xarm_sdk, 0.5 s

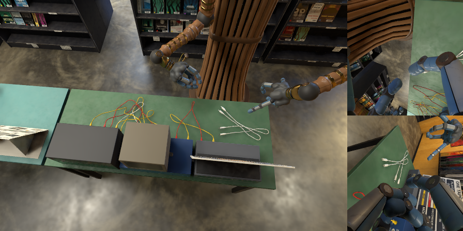R 407 -250 1005, 31 86 -40, 87 -9 49, 0, tips 0 17 152, 17 0 178, 0 -24 111, -17 0 179. L 450 143 1002, -40 -33 -85, 54 66 -51, 25, tips 0 23 163, 144 0 160, 0 -22 163, -143 0 160. Base. Camera 1102 -292 2061, -41 -7 -91, -10 99 -3
right.set_servo_cartesian([407.3, -250.0, 1004.8, 129.5, -50.9, 127.4])
right.set_gripper_position(0)
right.move_thumb(0.0, 16.9, 152.3)
right.move_index(17.3, 0.2, 178.5)
right.move_middle(-0.1, -24.3, 111.1)
right.move_ring(-17.4, 0.0, 178.7)
left.set_servo_cartesian([450.2, 142.6, 1001.8, -148.9, -4.8, 137.9])
left.set_gripper_position(111)
left.move_thumb(0.0, 22.7, 162.7)
left.move_index(143.5, 0.1, 159.8)
left.move_middle(-0.3, -22.4, 162.6)
left.move_ring(-142.9, 0.2, 160.3)
base.move(0.0, 0.0, 0.0)

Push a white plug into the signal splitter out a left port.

right.set_servo_cartesian([407.3, -250.3, 1004.6, 129.4, -51.0, 127.4])
right.move_thumb(0.0, 18.7, 153.2)
right.move_index(17.9, 0.2, 178.4)
right.move_middle(-0.1, -25.7, 113.1)
right.move_ring(-16.9, -0.3, 179.2)
left.set_servo_cartesian([464.1, 106.7, 984.3, -152.1, 1.4, 127.3])
left.move_thumb(0.0, 22.0, 162.1)
left.move_index(146.9, 0.1, 156.5)
left.move_middle(-0.3, -22.3, 162.2)
left.move_ring(-146.2, 0.3, 157.1)
base.move(0.1, -0.1, 0.0)
